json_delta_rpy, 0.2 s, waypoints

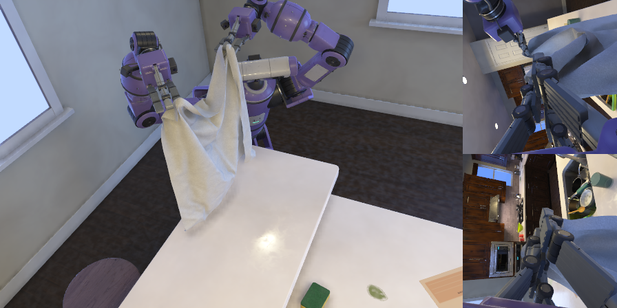R 590 -419 545, 95 3 -30, -30 -1 -95, 0. L 355 -179 545, 70 -70 -17, -12 12 -99, 0. Camera 1471 -482 1111, -73 18 -66, 32 94 -10

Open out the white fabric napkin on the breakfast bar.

{"right": {"position": {"x": -3.6, "y": -3.0, "z": 2.0}, "rotation": {"roll": 0.0, "pitch": 0.0, "yaw": -0.1}}, "left": {"position": {"x": -3.5, "y": -2.6, "z": 1.7}, "rotation": {"roll": -0.1, "pitch": -0.1, "yaw": 0.0}, "grip": 0.03}}
